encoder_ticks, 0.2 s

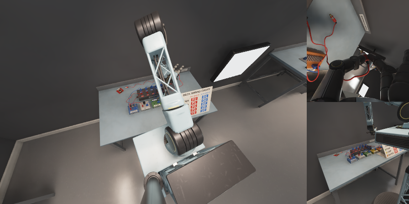R joints -1 52 -23 120 51 -34 -6, 661 -382 1089, 33 -74 -58, 38 -46 80, 6, tips 0 9 165, 30 126 155, 0 39 181, -30 125 157. Torso joints 756. Camera 3 176 1893, 49 -21 -85, -40 -92 0
2041,2637,1787,3408,2633,1666,1981,6,0,9,165,30,126,155,0,39,181,-30,125,157,756

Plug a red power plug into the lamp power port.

2041,2637,1787,3408,2634,1667,1981,0,0,12,163,30,126,155,0,28,179,-30,127,155,756
